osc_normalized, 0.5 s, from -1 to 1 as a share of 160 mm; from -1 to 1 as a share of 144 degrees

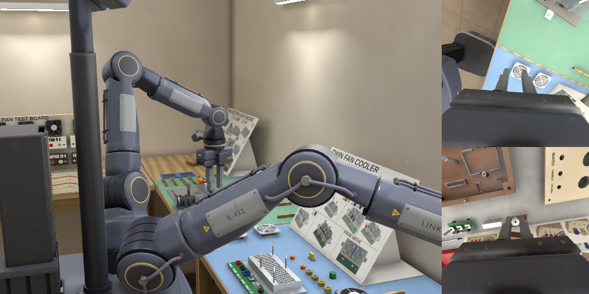R 544 -545 83, 0 0 -100, 10 100 0, 17. L 365 365 161, 0 0 -100, 94 34 0, 27. Base. Camera -69 -1042 605, 30 93 -21, 95 -31 0

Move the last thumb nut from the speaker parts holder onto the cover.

[-0.087, 0.443, 0.331, -0.001, 0.002, 0.149, 1.00, 0.000, 0.000, 0.000, 0.000, 0.000, 0.000, 0.52, 0.000, 0.000, 0.000]
